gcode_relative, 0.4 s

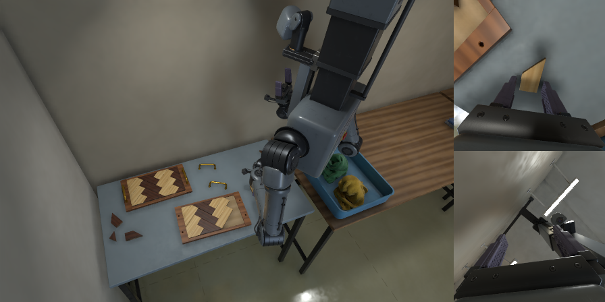R 267 -229 557, 17 13 98, -8 99 -12, 94. L 169 42 32, 1 0 -100, 9 -100 0, 52. Camera -140 854 1305, 36 -56 -75, -82 -57 4

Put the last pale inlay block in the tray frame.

T2 G91 G1 X0.0 Y-0.1 Z-4.7 A0.0 B0.0 C-0.5 S52.1
